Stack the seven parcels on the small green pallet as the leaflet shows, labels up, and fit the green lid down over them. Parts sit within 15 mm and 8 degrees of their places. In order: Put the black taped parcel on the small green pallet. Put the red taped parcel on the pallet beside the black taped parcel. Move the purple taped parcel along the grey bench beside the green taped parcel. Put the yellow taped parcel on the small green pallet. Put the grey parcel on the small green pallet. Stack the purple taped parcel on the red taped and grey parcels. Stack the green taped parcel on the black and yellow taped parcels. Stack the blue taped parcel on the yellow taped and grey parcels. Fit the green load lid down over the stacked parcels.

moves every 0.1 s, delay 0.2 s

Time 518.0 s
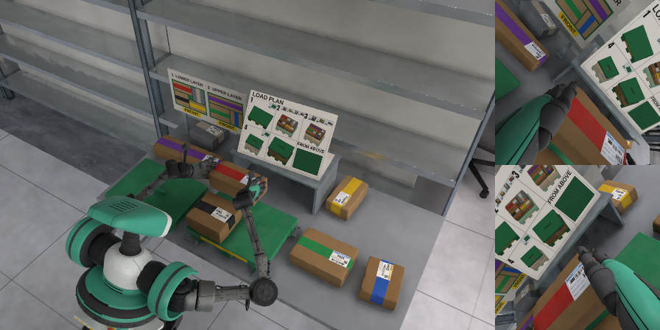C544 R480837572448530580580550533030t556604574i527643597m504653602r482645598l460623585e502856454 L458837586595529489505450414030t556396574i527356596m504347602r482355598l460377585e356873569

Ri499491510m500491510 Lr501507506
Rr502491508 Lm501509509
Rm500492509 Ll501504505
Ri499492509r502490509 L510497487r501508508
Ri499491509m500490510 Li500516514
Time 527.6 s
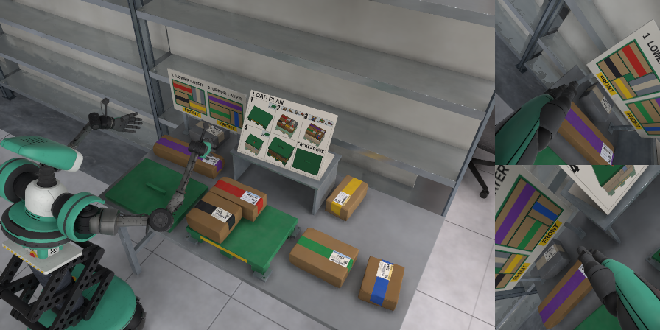C544 R425842641439534571571564530030t556604574i527643597m504653602r483645598l460623585e401852533 L355844676596527490505449414030t556396574i527356597m504347602r482356597l460377585e249877650

R508530510 L507529510
R509536512 L508536512
R509539513 L509539512
R508536512 L508537512
R507530509 L507530509e495508495
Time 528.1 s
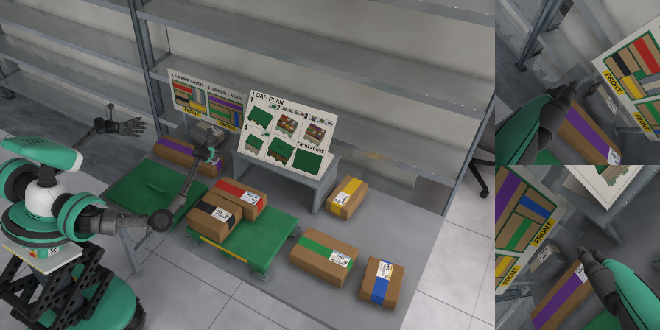C544 R428856646438534571570564530030t556604574i527643597m504653602r483645598l460623585e400857535 L358858681596527490505449414030t556396574i527356597m504347602r482356597l460377585e247883647

R505522506 L505521506
R503510503 L502511503
L500504501
hold
R499500500
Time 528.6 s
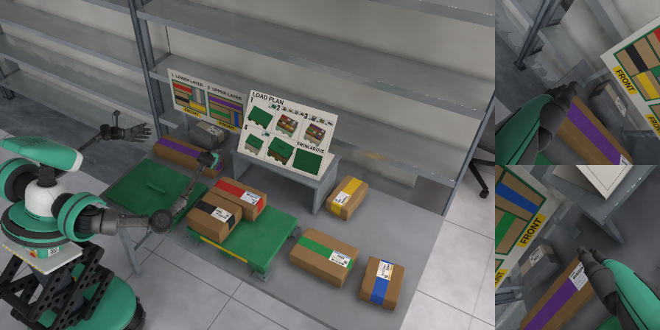C544 R431866649438534571570564530030t556604574i527643597m504653602r483645598l460623585e399860537 L361868685596527490505449414030t556396574i527356597m504347602r482356597l460377585e246886645

hold
hold
hold
L500498499
hold
hold
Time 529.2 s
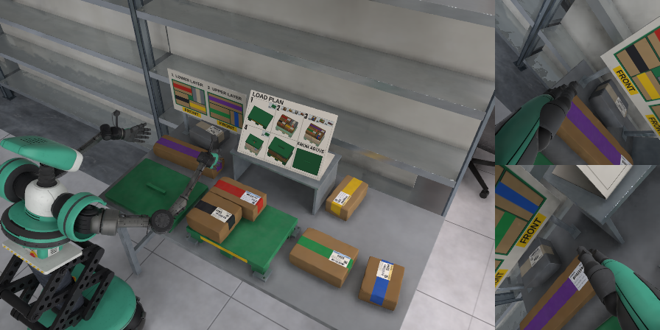C544 R430866649438534571570564530030t556604574i527643597m504653602r483645598l460623585e399860537 L361868685596527490506449414030t556396574i527356597m504347602r482356597l460377585e246886645

L499500500
R500499500
hold
R501503501 L501504501
R503512503 L503511503
R505522506 L505521506
R507530509 L507529509
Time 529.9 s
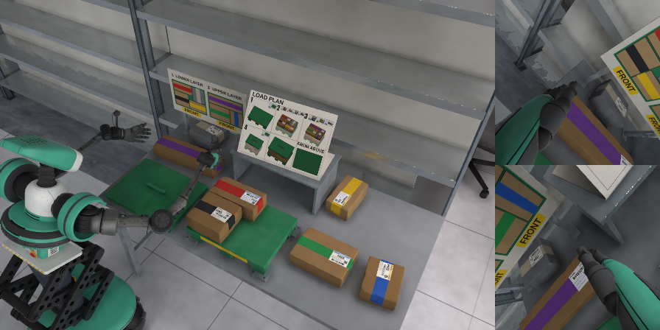C544 R431868650438534571570564530030t556604574i527643597m504653602r483645598l460623585e399861538 L361870685596527490506449414030t556396574i527356597m504347602r482356597l460377585e246887645

R508534511 L508535511
R508535512 L508535511
R505528511 L508528508e502504497
R500519508 L508518503500500500500
R493509508500500500500 L511508498500501499500
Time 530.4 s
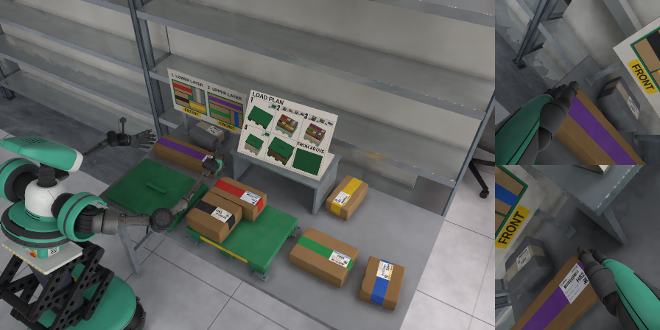C544 R434883655438534571570565531030t556604574i527643597m504653602r483645598l460623585e397866544 L365885690596527490505449414030t556396574i527356597m504347602r482356597l460377585e247890642

R485503510500499501500e500501501 L516502491499502499500
R481500511501498501500 L518500488499502499500
R482499510501499501500 L517499488499502499500
R485498508501499501500m501500500 L513499490i500503503r500499500
R488499507501498502500m500497503 L511499491i500503503m500501502r500500501
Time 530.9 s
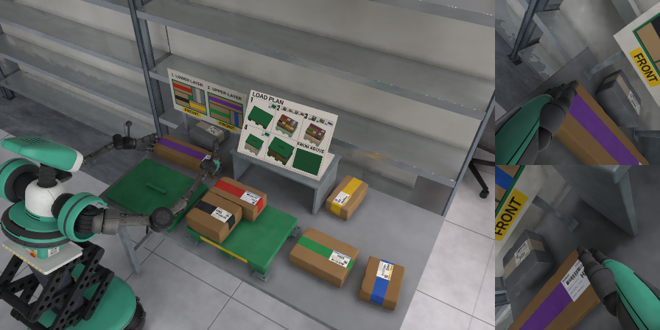C544 R429886659438533571570564531032t556604574i527646594m504656599r482647595l460624583e396867545 L371888688596526489504449414032t556396574i527354594m505344599r482353595l460376584e252890641

Rm500495505 Lr500502503
Rm500494507l500496504 Li500505506r500504505
Ri500495506m500496505r500495506l499496505 Li500505505m500505506l500504505
Rm500494508r500494507 Li500505506m500506507r500505507
R490498506i500494507m501493508 L508498492m500506508r500506508l500505506
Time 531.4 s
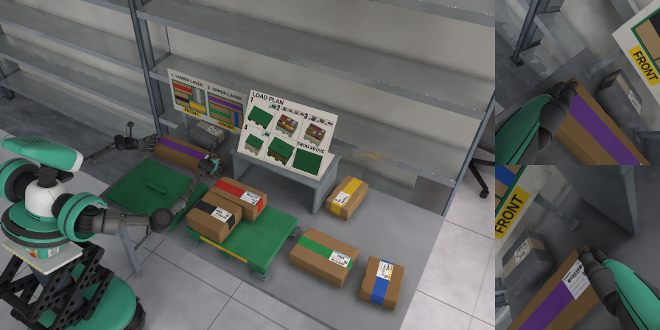C544 R428886659438535571571564530034t556604574i527647592m504657597r482648593l460626581e396867544 L373888688596528490506449414034t556396574i527352591m505342596r482351592l460374581e253890641

R489498506i500494508r500493508l500495506 L509498491i500506508m499508510l500506506
R487498507i500493508m501492509 L510498490m499507509l500506507
Ri500492509m501493508r500493508l500494506 Li500507508r500506507l501506507
R487498508i500493508r500492509l500494507 L510498489i500508509m500507509r501507508l501505506
Ri500491510m501493509l500493508 Li500510511r501507507l501507507
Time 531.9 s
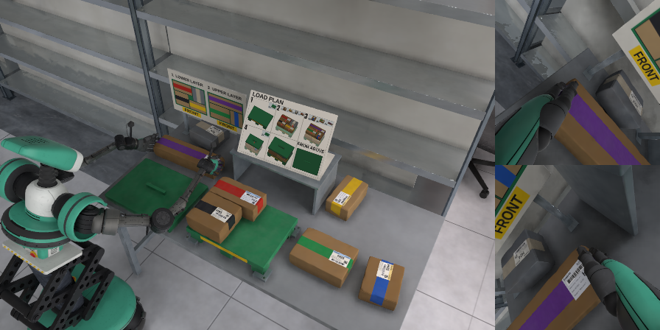C544 R428886659439536571572564529033t556604574i527646593m504656598r482648594l460625583e397867544 L373888688595529491507450414033t556396574i527353592m504343598r482352594l460375582e254890641

Rm501492509r500492509 Li500510512m500508509r501507507l501507508
Ri500490511m501491510r500491510 Lm500509510r501509509
Ri500490511r501491510
R485494507i500489511m502491510r501491510l501493507 L510494487m500508508l501507508
R482487504i500489511m502491510r501491510 L508487484i500511511m500508508r501508509
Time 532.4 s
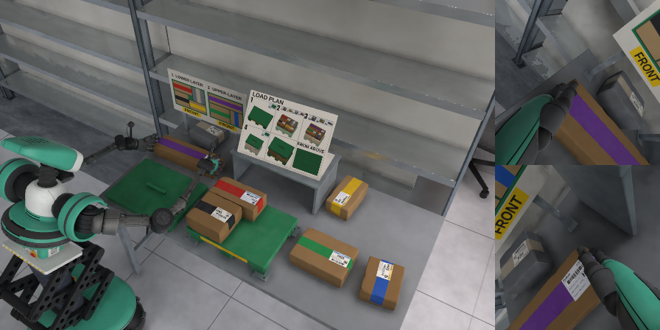C544 R429886659440536571572563528032t556604574i526645595m504655600r482646596l459624584e397867544 L372888688595529492508450414032t556396574i527354594m504345600r482354595l460376584e254890641

R479477500i500489511m502490510r501490510l501493507 L505476480m500509509r501509509l501507508
R476468496 L502466475m500510510e499495503
R473460492 L500458471i500511511r501509509l501506507e499494504
R471453490i500490510 L498452468r501509509l502507507e501493505
R470450488m502491509l501494507 L498449466i501511511l502508508e503492505
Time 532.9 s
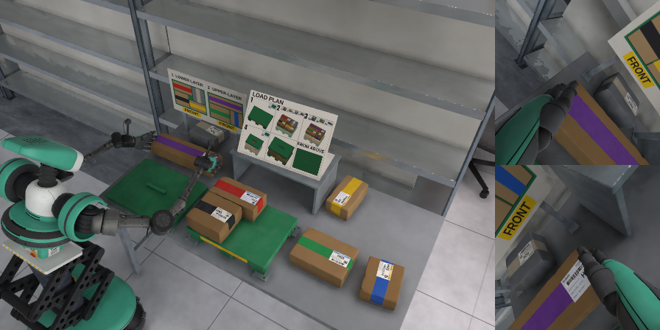C544 R426876654441537572573563527030t556604574i527644596m504653602r482645597l460623585e398864538 L369878684595530493509450414030t556396574i526356596m504346601r482355597l459377585e252888642

R470449487i500490511 L497447466498507494500m501509510r502509510l502509508e505490505
R469448486 L497447466l502506506e507488505
R469449486l501494506 L496448465e510487505
R470451488 L497450467m501509509r502508508e512487504
R472457490i500489511 L499456469m501508508e512488503
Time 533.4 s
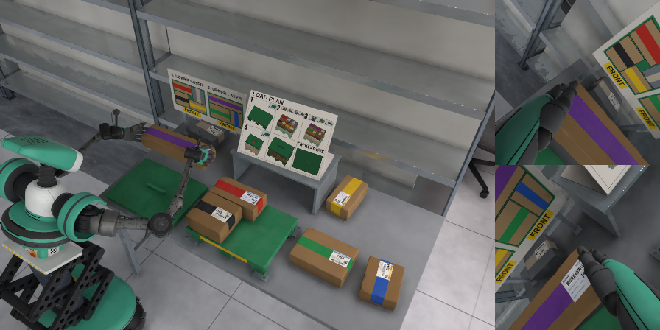C544 R419852643442538572573563526030t556604574i527644596m504653602r482645597l460623585e401856529 L362854673595529493509450414030t556396574i527356596m504347602r482355598l460377585e253882646

R474464494505494506500r501491510l501493507 L502464473
R476473498m501491510 L504472477i500511511m501509509
R479482502i500489510 L506481481
hold
Rm501491509r501490510 Li500512512
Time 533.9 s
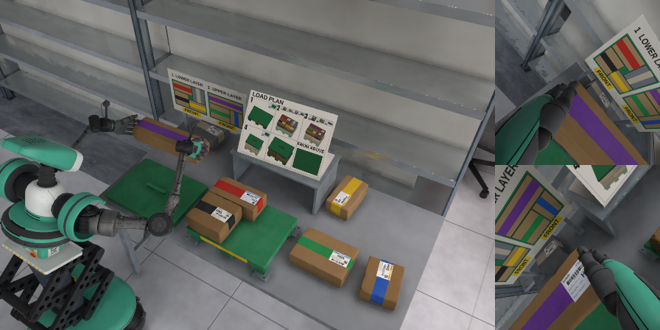C544 R415837636442537572573563527030t556604574i527644596m504654602r482645597l460623585e401851527 L358838666595529493509450414030t556396574i527356596m505346602r482355597l460377585e257875649

Rm501490510
Lm500510509
Rr501490509
Rr500491508 Lr501509509 B500498500
Ri499489511r501491509 Li500513512m500510510 B499494499
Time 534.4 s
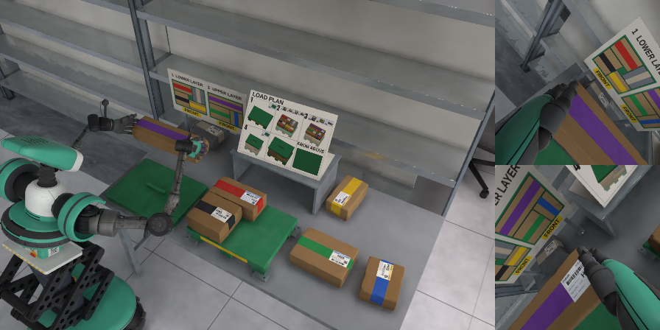C544 R414836636442538572573563527030t556604574i527644596m504654602r483645597l460623585e401851527 L358838665595529493509450414030t556396574i527356596m504347601r482355597l460377585e257875649

Lm500511511 B498489498
Rr501490510 B498485497
B497480497
Li500513513l502507507 B496475496
B495471495
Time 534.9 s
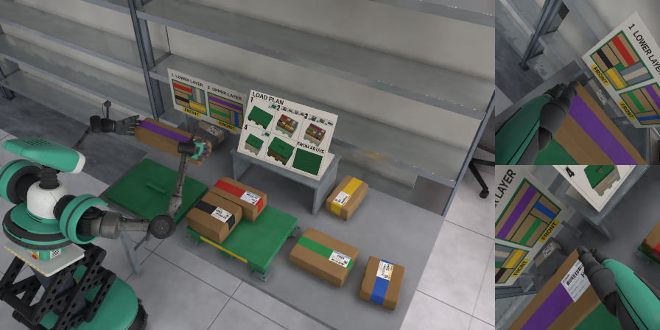C544 R420836631442538572573563526030t556604574i527644596m504654602r482645597l460623585e406851522 L363838661595529492509450414030t556396574i527356596m504347602r482355597l460377585e263875645

L512497485 B495467494
Ri499488512 B495462494
B494458493
B493455492
B492452491
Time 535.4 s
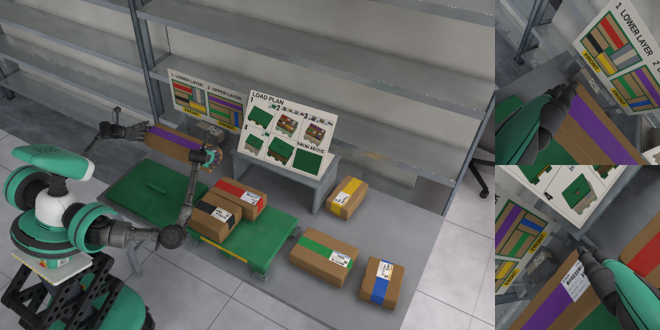C544 R435836617444538574574563524030t556604574i527644596m504654602r482645597l460623585e419851508 L379838648595529491507450414030t556396574i527356597m504347602r482355597l460377585e279875634

Lm500511511 B492448491
B492445491
Ll501506507 B491442490
R485498509 Lm501510511 B490439489
Ri500487512m501490509 B490437489
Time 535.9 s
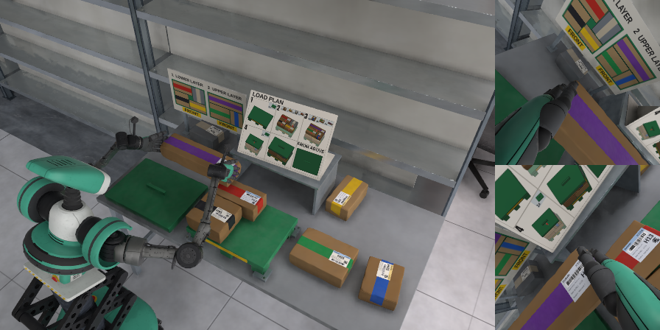C544 R458836594446538575575563522030t556604574i527644596m504654602r482645597l460623585e439851485 L403838626595529487504450414030t556396574i527356597m504347602r482355597l460377585e302875616

B490436489
Rm501489509 Lm500509510l501507507 B490434489
Rm501489510 Lm500510510 B490432489
Rm501488511 Li500514512 B490431489
Rm501489510 Ll501506506 B489431488
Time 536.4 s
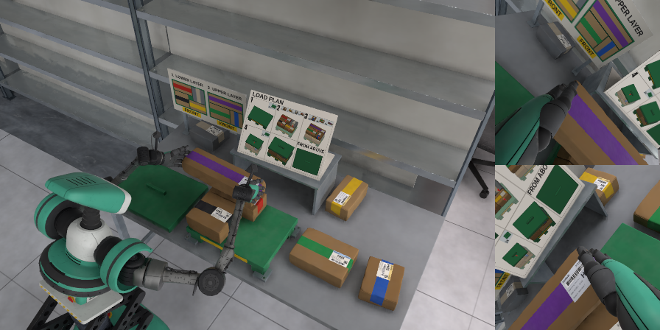C544 R486836564449538578576563519030t556604574i527643597m504653602r482645597l460623585e462851457 L432838599594529484501450413030t556396574i527356597m504346602r482355597l460377585e331875593

B489431488
Li500514513m501509509 B489431488
Ri499488512m501490510 Li500515513 B489431488
Rr500491510 B489431488
Ll502507506 B489432488
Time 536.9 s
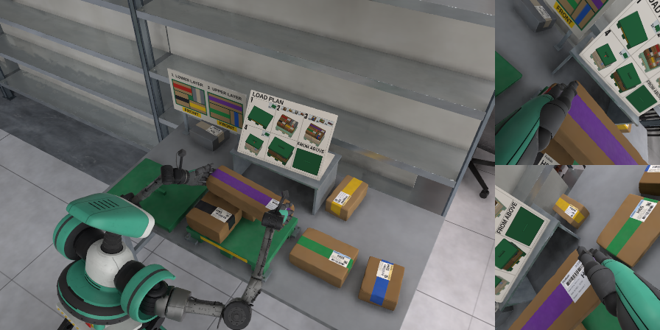C544 R514836532453538580576563516029t556604574i527643597m504653602r482645597l460623585e485851425 L462838569593530480497450413030t556396574i527357596m504347602r482355597l460377585e360875567

Rm501489511 Li500514513 B489434489
Rr501490510 Li500513513m500509508 B490436489
Rr501489511 Ll501507507 B491437489
Rm501489512 Li499515514m500510509 B491439489
Rr501490510 Li499514514 B491442490
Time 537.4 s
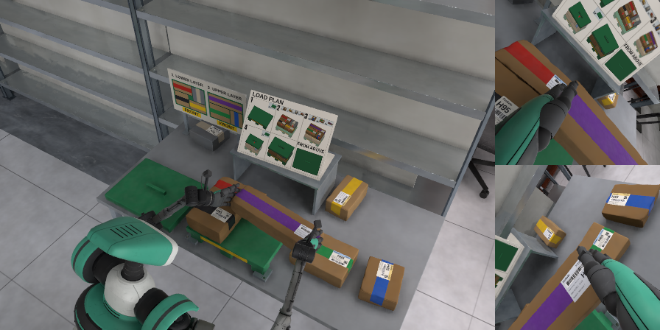C544 R539836499456538581577563513030t556604574i527644597m504653602r482645598l460623585e506851395 L488838539593529476494450414030t556396574i527356596m504347602r482355597l460378585e387875541

Ri500487512m501490511 Lm501511510 B491445491
Rm502490510 B492448491
Rm502491509 Li500513512r502508509 B492451491
Rr501490509 B493454492
Lm501511511 B493458493
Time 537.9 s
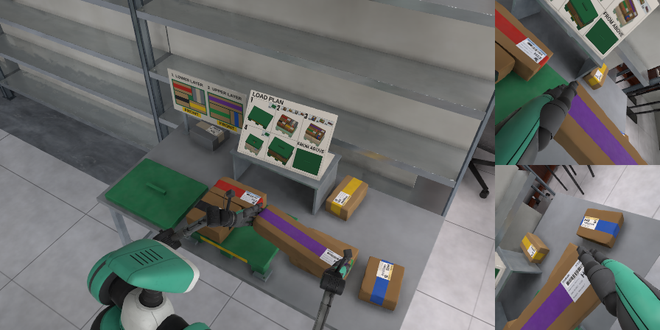C544 R559836472459538583577563510030t556604574i527643597m504653602r482645598l460623585e523851368 L510838513592530473491450414029t556396574i526356597m504347602r482355598l460378585e408875519

Rr501491508 Li500514513r502509509l502507508 B494462494
Rm501491509 B495466494
Rr501491509 Lm501510510 B496470495
Rr501490510 Lr502507507l501506507 B496475495
B497480497
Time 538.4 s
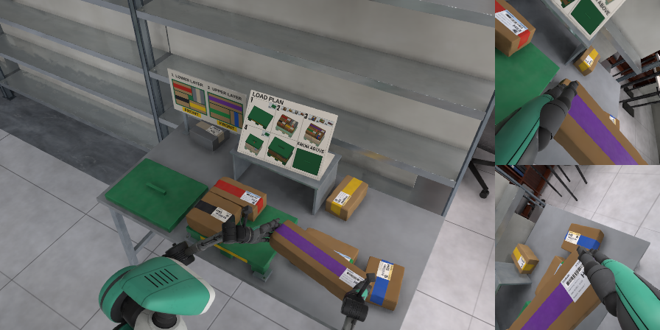C544 R572836453460537584578563509030t556604574i527644597m505653602r482645597l460623585e534851350 L524838495591530471489450414029t556396574i527357597m504347602r482355598l460378586e422875503

Ll501505506 B498484497
Li500515513r502508508 B498488498
B499493499
Ri499487512
Ll502506506
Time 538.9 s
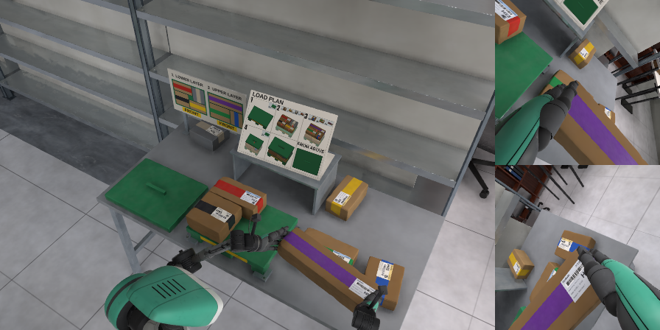C544 R577836445461537584578563508030t556604574i527643597m505653602r482645597l460623585e538851343 L529838488591530470488450414029t556396574i527357597m505347602r483355598l460377585e428875497

hold
Lm500509510
Ll501505505
Rl500494507 Lr501508507l501506505
Rr500490510 Lm500508509
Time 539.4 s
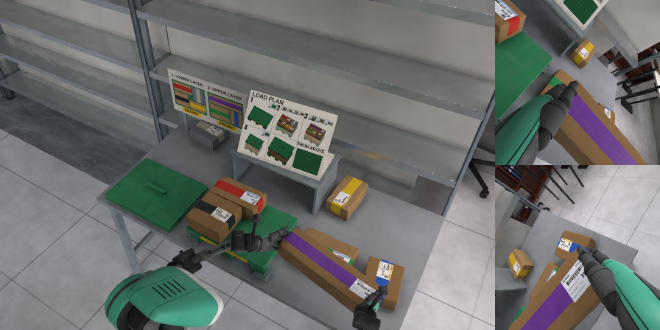C544 R577836446461537584578563508030t556604574i527643597m505653602r482645597l460623585e538851343 L529838488591530470488450414030t556396574i527357597m505347602r483355598l460377585e428875497

Li499515514
Rm501490509l501494506 Lm500509509r501509509l501507507
Rl501495506 Ll501506506
R487498513506493505500l501495505
R489505513r501490510 L504505487496507495500m501508508l501506507
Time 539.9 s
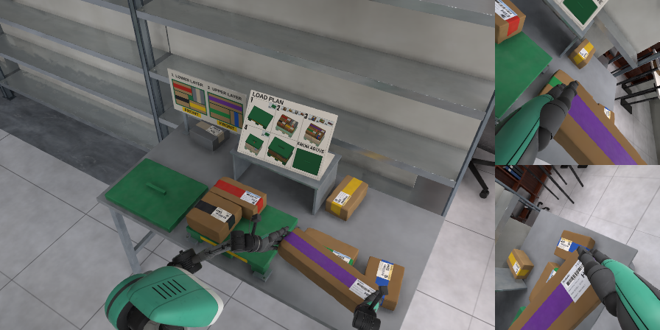C544 R577836446461538584577563508030t556604574i526644597m504653602r482645597l460623585e538851343 L529838488591529470488450414030t556396574i527356597m504346602r482355597l460377585e428875497

R491513514506492504500m501489510l501494506 L501514489496505495500
R494526513506490504500 L502526486497503496500
R498536512506489505500i500488511m501490509r501492508 L506535480497502496500m500509508r501509509l501505506
R502546510505489505500i500489510l502497503 L509544475497501496500i500514513
R502550510505488504500r501494507l502497502 L510550473497500496500e487531484
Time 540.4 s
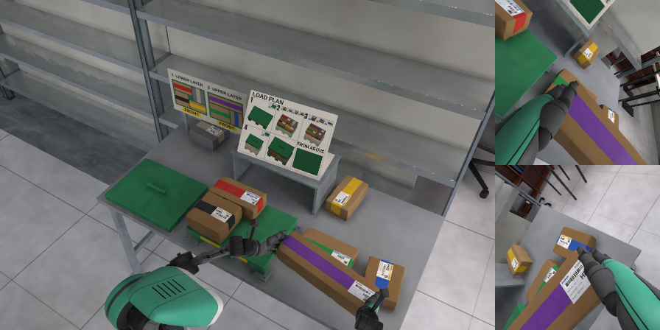C544 R579846447455537582576564513027t556604574i526641599m504651604r482643600l460620588e537855343 L528848488592529474492450414029t556396574i527357598m504347603r482356598l460378586e424881495

R502553511505488504500i500490509r501494506l502497502 L510552473497499496500r502508508l501504504e486529484
R501553511505488504500i500491509m501492509r501493507l501497501 L510551474497499496500i500513512r502507508e487527482
R500548511504489505500r501497504l501499500 L510545475497500495500e489524482
R498540510504490505500i500491509m501492508r501494506l501499500 L510538477497501495500m501508508r502506507e491519484
R495531510504491504500m501493507r501492508l501498500 L509529481497502496500e493514488
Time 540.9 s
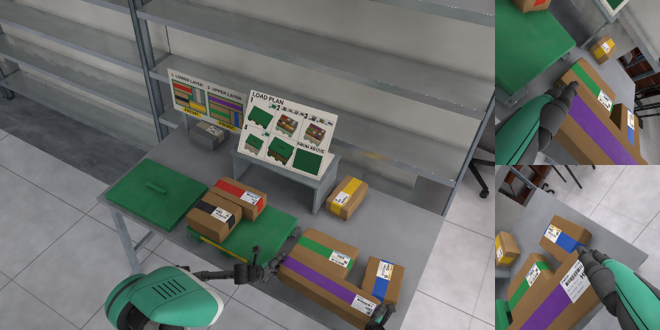C544 R585872447445536576573564523029t556604574i527643598m505653603r483644599l461622586e536863345 L530874481594529485502450413029t556396574i527357598m504348603r482356599l460378586e418894488

R493522510504492504500i500490510 L509520484498503496500l501503503e495510490
R491513509r501492507 L508511486498504495500i500512511e497507494
Rm500492508r501493507 Lm501507508r501504504
Ri499490509r501493506l500498502 Ll501502502
Rr501493507 Lm501507507r501505506
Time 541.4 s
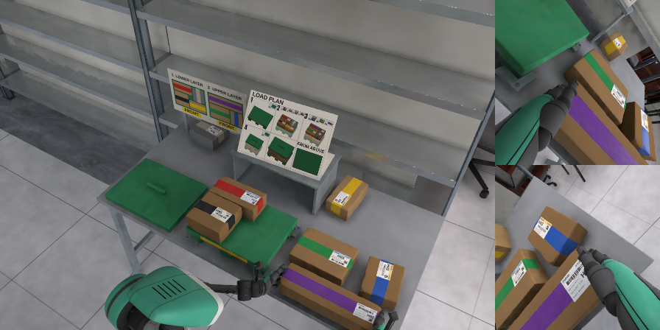C544 R588883447442535573572564526030t556604574i527644597m505653602r483645597l461622584e536866348 L531884478595529490506450414029t556396574i527357598m504347603r482356599l460378586e417898484

Lm501507507r501505505
R488500509i500490510r501492508l500498503 L506498492
R487505510i500489511 L506503493
R487509510r501492509 L505508494498506496500i500512511
R487511509l500498504 L506510494r501506506
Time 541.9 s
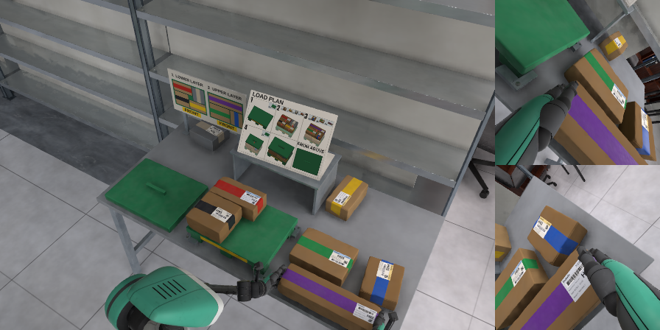C544 R588883448442535573572564526030t556604574i527644596m504654601r482645597l460622584e536867347 L531885479595529490506450414029t556396574i527357597m504347602r482355598l460378585e416898484

R488509508 L506507493
R488504508m501492509l500497504
Rm500492509l500498503 Lm500506507
hold
Li500511511m500506506r501505505
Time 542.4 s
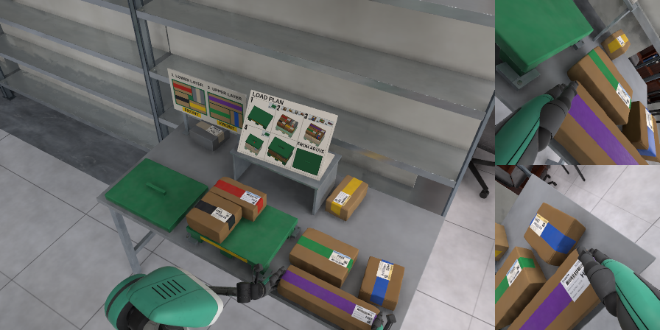C544 R587887448442535573572563527030t556604574i527643597m505654602r483645598l461623585e535868347 L531889479595529489506450414029t556396574i527357597m505347602r483356598l461378586e414900484

Rr500492508l499498502 Lm500505505l500502502
R492501506502497504500 L505498494498504497500
R496500502501498502500 L501498498499502498500m500506506
R500500499501498501500i499490510m499492508 L497498501499502498500l500502503
R503499496r499495505l500500499 L494498503r500505505
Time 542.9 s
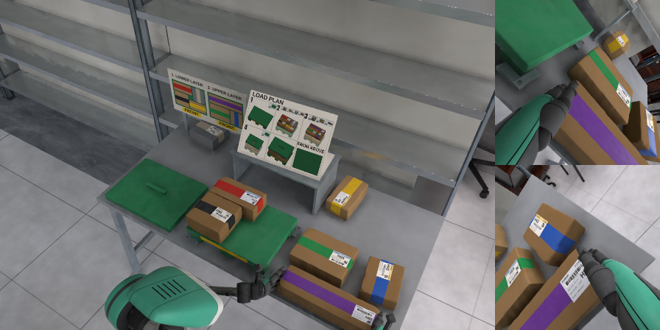C544 R588887448443537574573563525028t556604574i527641599m505651605r483643600l460622587e535868347 L530889479595530490507450413028t556396574i527358599m505348604r483357599l461378586e414900484

R506497495i499493507m499497503r500496503l500501498 L491497504499504498500i500509508r500502502l500499499e486499508
R508494494i499497503m500499500r500497503 L489494505499504498500i500508507r499500500l499498498e485498510
R506486495502498502500i499500501m500503497r500505495 L492486505499503498500i500505504m500496496r499496496l499498497e492496509
R502478498i500504496m500506493r500507493 L496478503m500495494r499495495e502494506
R500471503501500500500i501507492m500506494r500507493 L501471503500501500500i500494495m500495495r500496496e511490506
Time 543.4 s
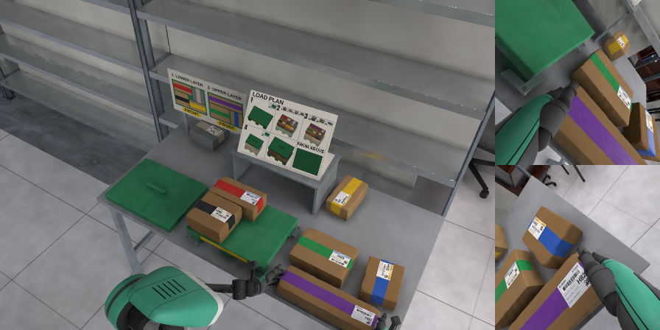C544 R591885445441535573572564528023t556604574i526635606m504647609r482638605l460622585e536867349 L526886481595527487503449414021t556396574i526368608m505352607r482359602l460377585e409899486

R499469507501501499500i501508490m500504496 L504470505500501501500i500491492l500501501e515488506
R497469514502500499500i501506493 L507471510499501501500i500492492e517487507
R496471521503500498500 L510474514499502502500i500494493l500497497e517485507
R494473530504501497500i500499500 L514475521500503503500e518481508
R493472539506502497500i500503496 L519475526500504505500e520477509
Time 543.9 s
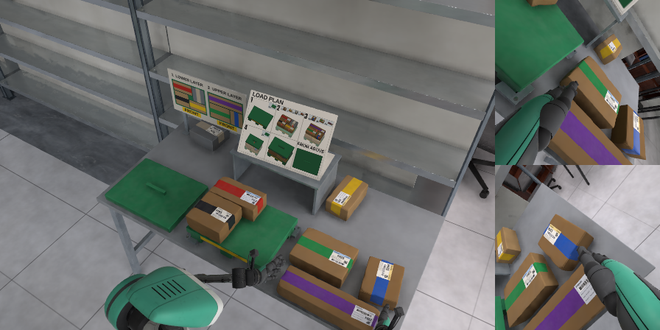C544 R590870450441533574573562530028t556604574i526641601m504653602r482645598l460622585e538863353 L529872485595528485502448415028t556396574i527359599m505347602r482355598l461380589e416893490

R491473546506502496500 L522477530499504505500l500500499e521474509
R491474549507502496500 L523478532499504506500
R491474550507502495500 L523479533500504506500
R491475549507502496500 L523479532501504506500l499498497e519466509
R492476545506502496500i500499500 L522481530501504505500l499497496e515462511
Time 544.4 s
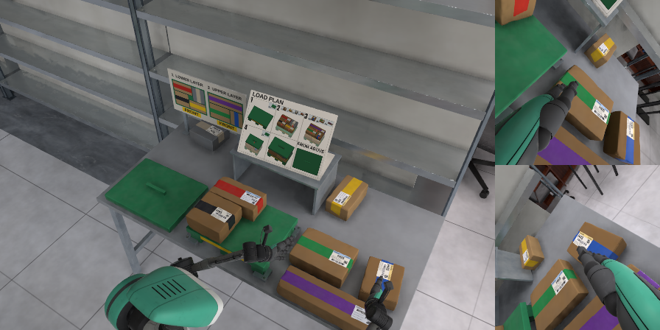C544 R585857473446529579577554534028t556604574i526641601m504653602r482645598l460622585e539861366 L539861500590537477500447415029t556396574i527357597m505347602r482355598l461380589e427880494

R493479540505503496500i501503496 L519482527500503504500e513465508
R494484531504502497500 L514486522500502504500
R495488523503502498500 L510491515501502503500
R498493512502501499500 L506495508
R499497505
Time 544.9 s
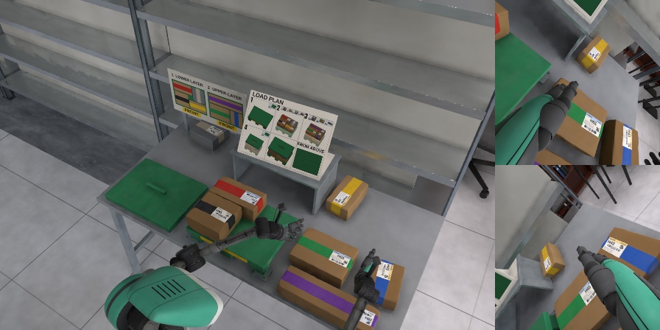C544 R581847491449525583581547536028t556604574i527641601m504653602r482645598l460622585e538858379 L547854512586543472499447415029t556396574i527357597m505347602r482355598l461380589e434865497

R500499500i500499500
Ri500503496
Ri500503496
B501499501
B503496503
B506492506
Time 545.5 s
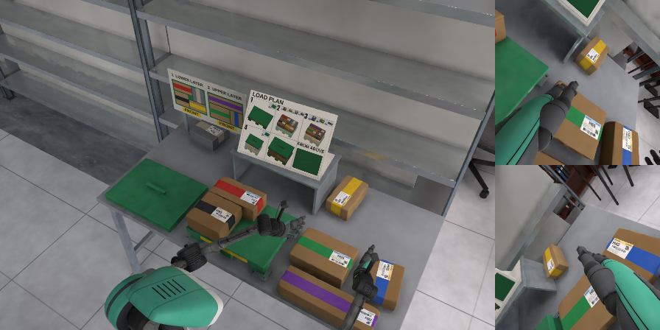C544 R581847492450524583581546536028t556604574i526640601m504653602r482645598l460622585e538857380 L548853513586544472499448415029t556396574i527357597m505347602r482355598l461380588e434865497

B510486510
B515481514
B519476517
B522472520
B525468524
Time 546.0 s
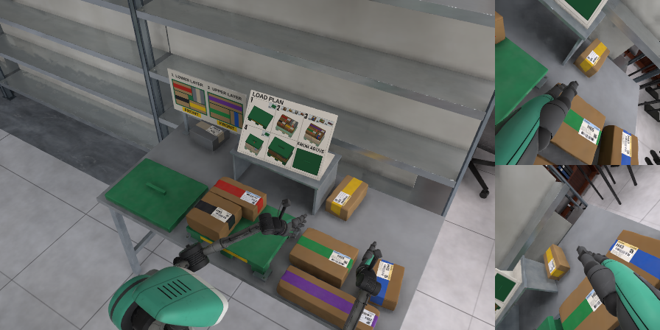C544 R585846497447524581580546538028t556604574i526640601m504653602r482645598l460622585e547857384 L551853516586544475502448415029t556396574i527357597m505347602r482355598l460379588e439865497

B528464527
B531461529
B534458531
B536457533
B536455534
